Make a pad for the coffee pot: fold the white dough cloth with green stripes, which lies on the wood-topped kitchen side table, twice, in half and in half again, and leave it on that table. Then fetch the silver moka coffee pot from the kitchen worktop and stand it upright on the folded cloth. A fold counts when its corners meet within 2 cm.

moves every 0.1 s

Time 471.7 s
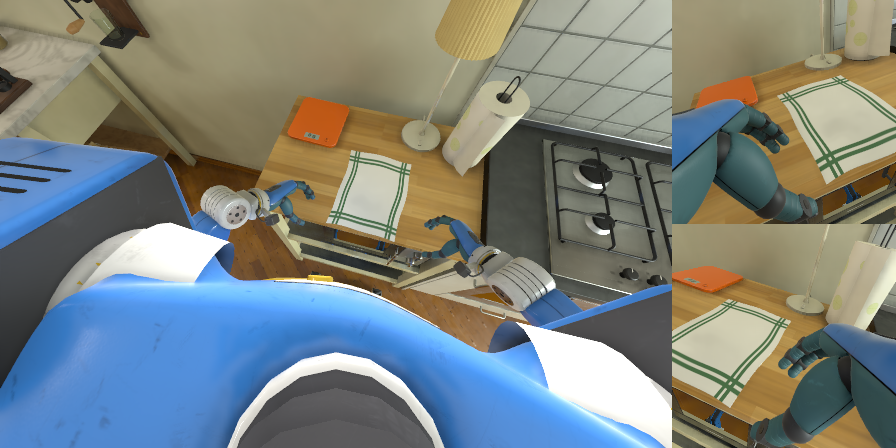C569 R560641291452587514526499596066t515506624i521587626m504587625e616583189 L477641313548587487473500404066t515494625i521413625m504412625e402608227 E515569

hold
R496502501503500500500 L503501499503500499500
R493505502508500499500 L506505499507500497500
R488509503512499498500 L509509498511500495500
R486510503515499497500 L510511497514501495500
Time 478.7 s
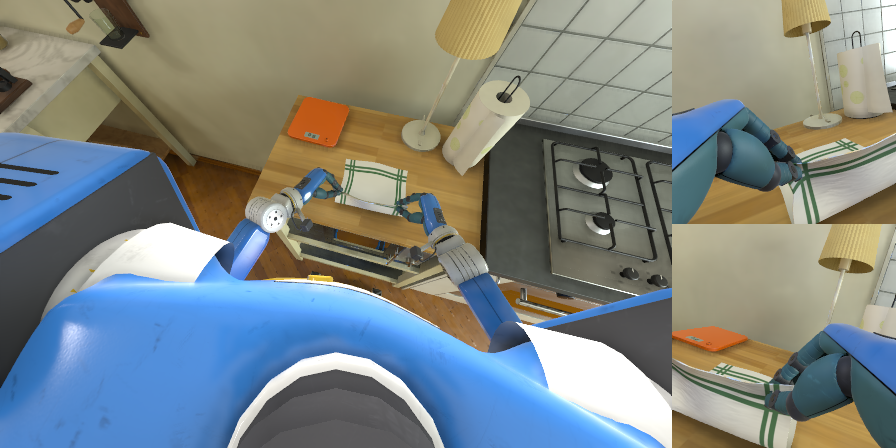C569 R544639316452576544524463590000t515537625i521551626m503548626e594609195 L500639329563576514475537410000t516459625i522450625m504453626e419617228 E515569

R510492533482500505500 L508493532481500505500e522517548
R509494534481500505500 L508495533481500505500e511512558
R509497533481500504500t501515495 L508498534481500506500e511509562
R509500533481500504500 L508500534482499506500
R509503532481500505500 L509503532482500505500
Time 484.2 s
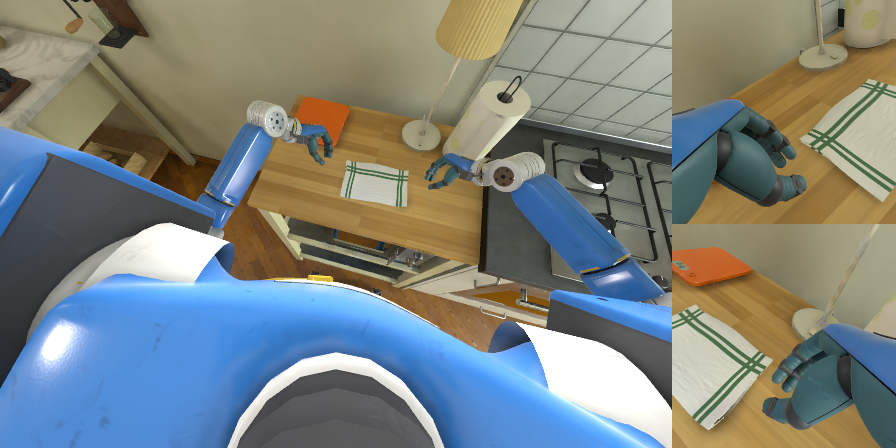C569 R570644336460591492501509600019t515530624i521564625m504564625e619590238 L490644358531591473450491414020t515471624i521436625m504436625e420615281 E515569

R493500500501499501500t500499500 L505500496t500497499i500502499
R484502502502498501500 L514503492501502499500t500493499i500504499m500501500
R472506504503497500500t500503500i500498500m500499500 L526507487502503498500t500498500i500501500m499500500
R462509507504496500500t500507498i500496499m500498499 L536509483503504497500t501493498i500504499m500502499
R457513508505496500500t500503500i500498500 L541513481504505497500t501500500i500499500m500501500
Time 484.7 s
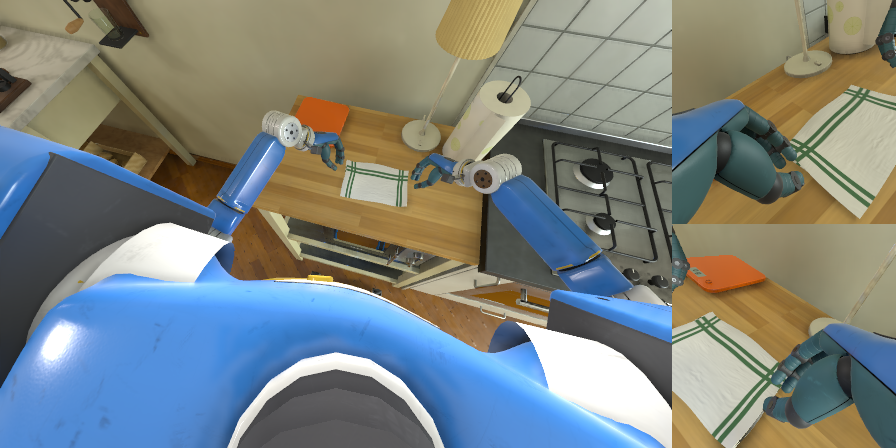C569 R558647339459591494496505600014t515534624i521562625m504563625e615594241 L501647353532591474446495416012t516465623i521439624m504437624e425617279 E515569

R459517507505496500500t501509498i500494499m500496499 L540517481504505497500t501493498i500505499m500503499
R468521505504496500500t500501500i500499500m500499500 L531522484503504498500t500502501i500499501m500499501
R479525503t501507498i500495499m500497500 L520525489t500493498i500505499m500502499
R489524502t499495502i500503501m500501501 L510525494501501499500t499505502i500498501m500501501
R496520500 L503520498t500498500i500502500m500501500
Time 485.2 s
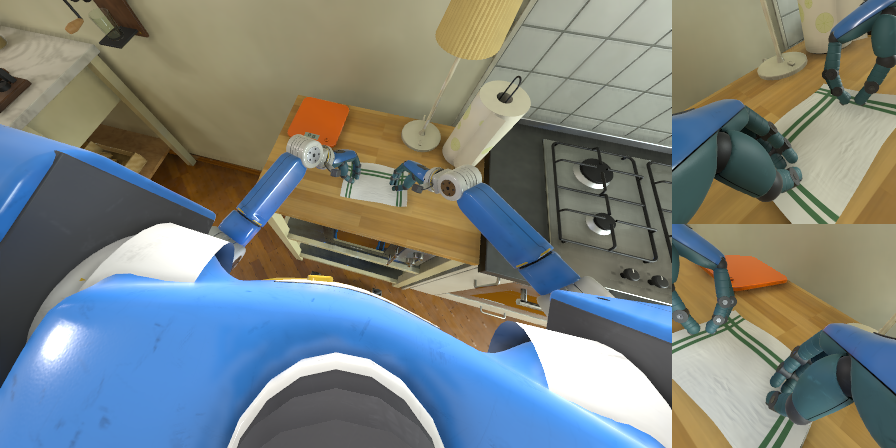C569 R546659342459591496491501600008t516537623i521559625m504561625e605602245 L513659348533591476442499419008t516463623i521441625m504439625e431620275 E515569

R499513499t499494502i500503501 L500513495t499506502i500497501m500498501
R500505500 L498505491m500500501
R499501500 L496502484m500500501
R498500501500500500500 L495501479
R497500502 L495502475
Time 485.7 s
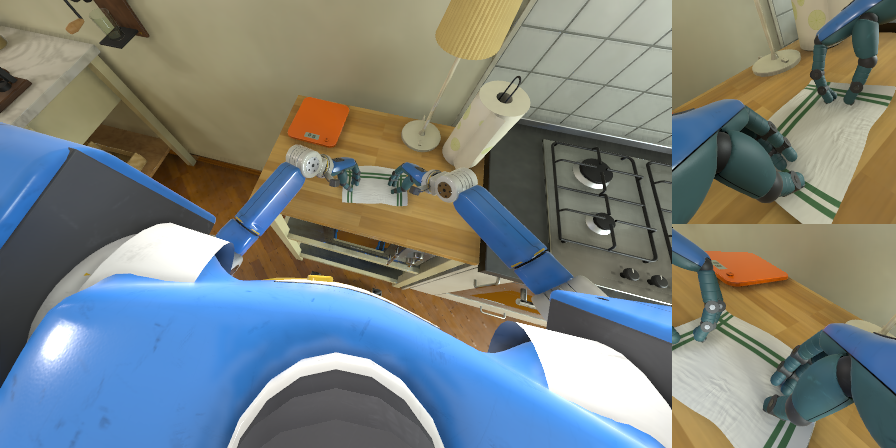C569 R546661343459591497491500600013t515533625i521561626m504560624e604603246 L512661343534591477442501419014t515467624i521439625m504438625e430621271 E515569

R496500503 L496502471
R494500503m500503502 L497502468
R491500503 L499501465
R489500503m499504502 L501501464
R486500502 L504501464
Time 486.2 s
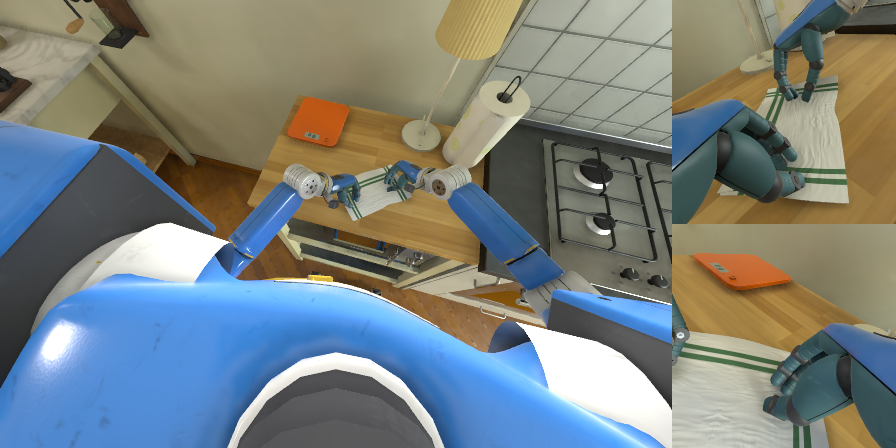C569 R542661345459591497491500600013t515533625i521561626m504560625e602604248 L512661327534591477442501419014t515467624i521439625m504438625e427623258 E515569

R484500501m499504502 L506501465
R483500500m500504502 L507501466e505501471
R481500498 L509501468e506500473
R481500497m500505502 L510501472m500501501
R482500496 L510501476e502499486
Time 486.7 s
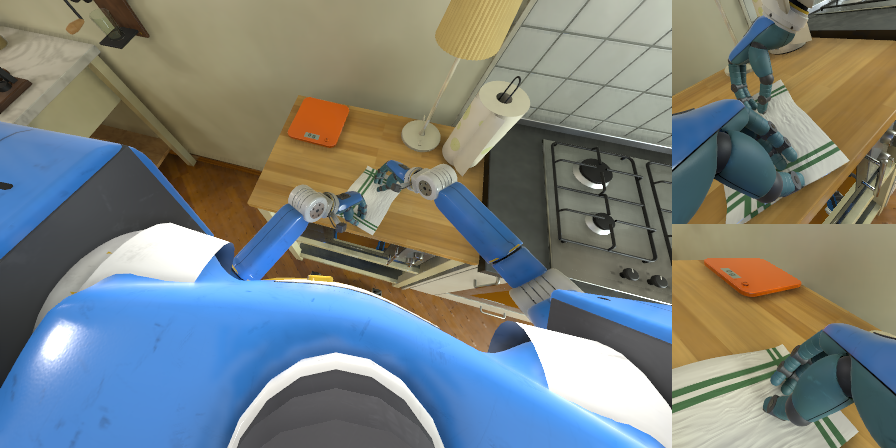C569 R534661344459591497491500600014t515533625i521561626m504561625e597607250 L517661313534591477442501419014t515467624i521439625m504438626e429623246 E515569

R484500495 L509501479e496499494
R485500495 L508502482e494499498
R487500496 L507502486e498500498
R491494496502501501500t500499500i500501500m500506502 L504498490500499499500t500501500i500499500m499501500e500500493
R497484496505503501500 L501490493502497497500e499498488
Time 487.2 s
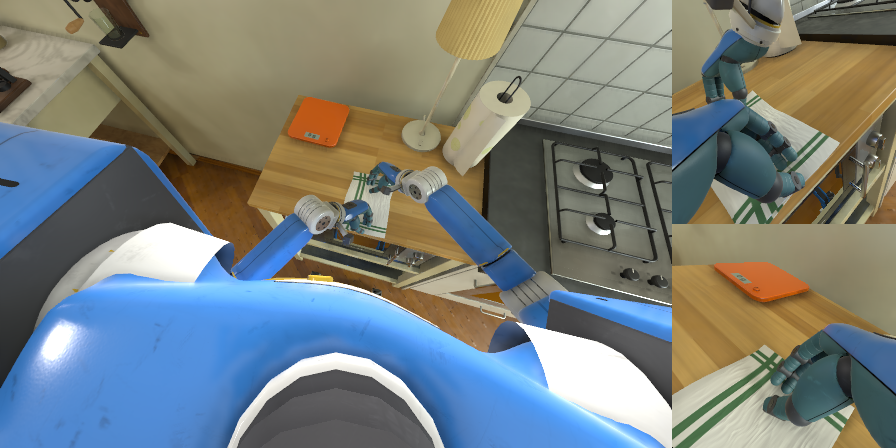C569 R528660342459591498492498600016t515532625i521561626m504565626e594610249 L520660306535591478443502418015t515468624i521439625m504438626e428623242 E515569

R503475489509505502500t500496500i500504500m500507501 L497482496505496494500t500502500i500498500m500499499
R508472478512506503500m500501499 L492476497508495492500t500502500i500498500
R512477464514507504500t500493500i500506500m500502499 L483477498510494491500t500505500i500495500m501494499
R516485454515507504500m500501499 L475481499511493489500
R519492448515507504500t500493500i500507500m500505499 L468487501511492488500t500508500i500492500m500492500
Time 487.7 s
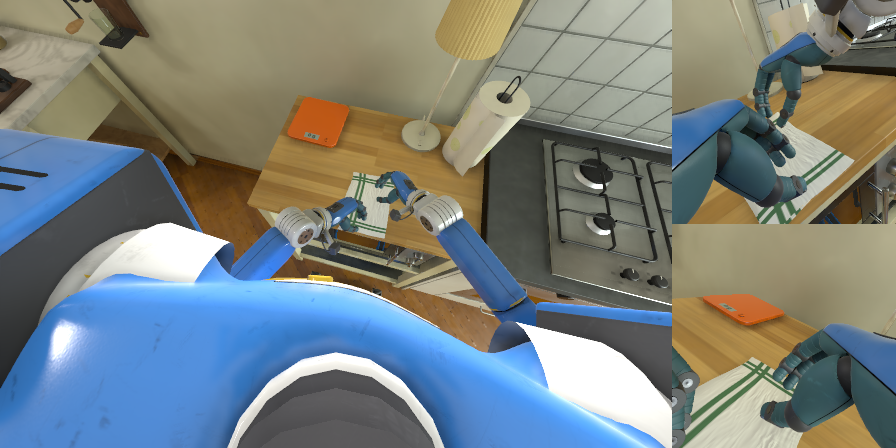C569 R533650329455586522504477597028t515525625i521568626m504569626e595613226 L513650307550587495453522415024t515473624i521434625m504433625e421619231 E515569

R520496446515507504500 L463492502511492488500
R520497446514507504500t500493500i500507500m500506500 L460495504511492489500t500508500i500492500m500493500
R519498447514507504500 L460497504511493489500i500495500
R518497451514507503500t501494500i500505500m500505500 L463497503510493490500t501506500i500494500m500494500
R516498456512506503500 L468497502509494491500
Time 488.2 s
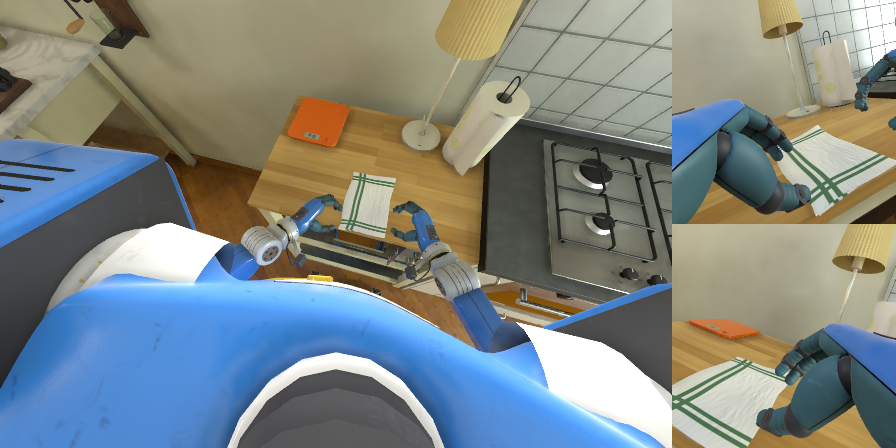C569 R543648305454575547517455588044t515517625i521576626m504576625e589608187 L496648310564575517470545416043t515482624i521424625m504424625e403607224 E515569

R513498463510505503500t500496500i500504500m500504500 L474497502507495493500t500504500i500496500m500496500
R511499471508504502500 L480498503506496494500t500503500
R508499481506503501500 L486499502504497496500
hold
R501500498
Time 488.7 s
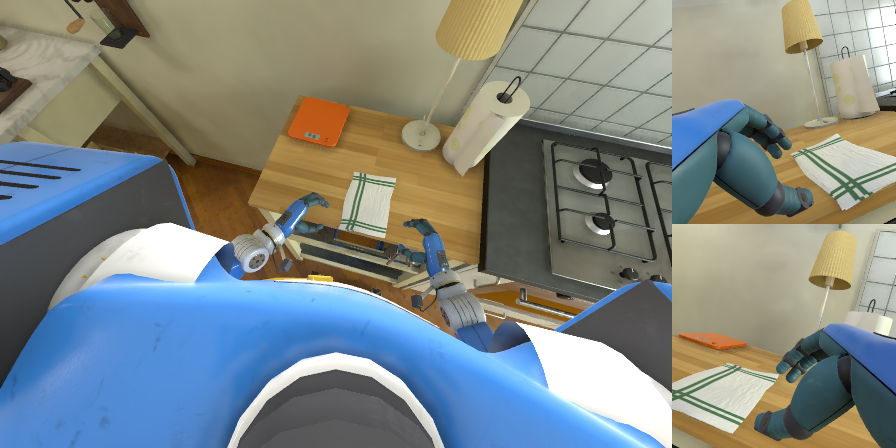C569 R547647295455568557522447582050t515514625i521579626m504579625e582602172 L488647311568569526478553418049t515485624i521421625m504421625e395601224 E515569

hold
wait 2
R500499500
R500499501
L501499501
hold
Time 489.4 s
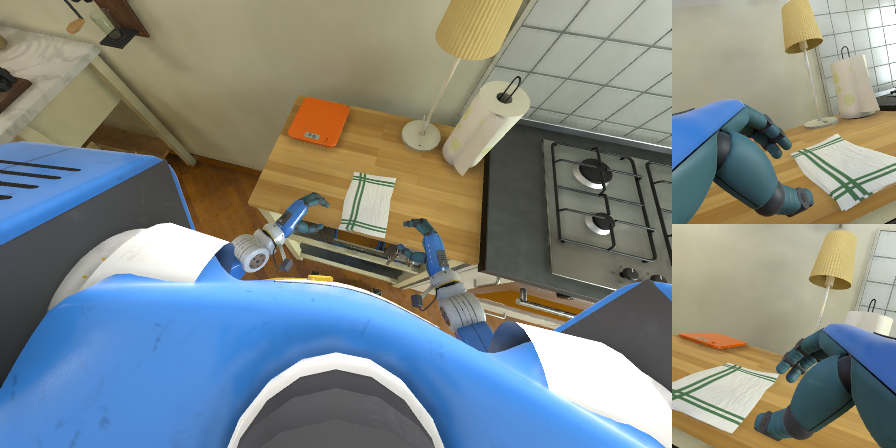C569 R547647295455569557522447582050t515514625i521579626m504579625e582602172 L488647311568569526478553418050t515485624i521421625m504421625e395602224 E515569

hold
hold
R493505504503499500500t500498500i500502500m500502500 L508504498503501498500t500502500i500498500m500498500
R485511508507499500500t500495500i500505500m500505500 L517510496506502496500t500505500i500495500m500495500
R476519513511498500500 L526518495510502494500
